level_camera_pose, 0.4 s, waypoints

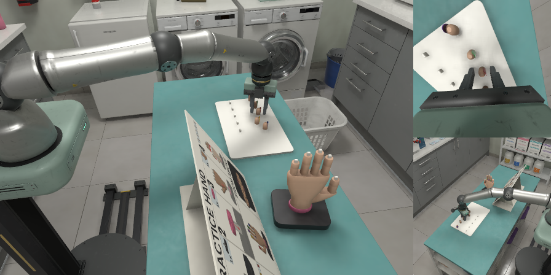R 167 596 872, 0 100 0, 96 0 -28, 36. Base. Camera 623, -3 64 77, 100 5 0
R542649468500600500596500472036 B500500500

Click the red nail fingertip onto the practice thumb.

R542649468500600500596500472000
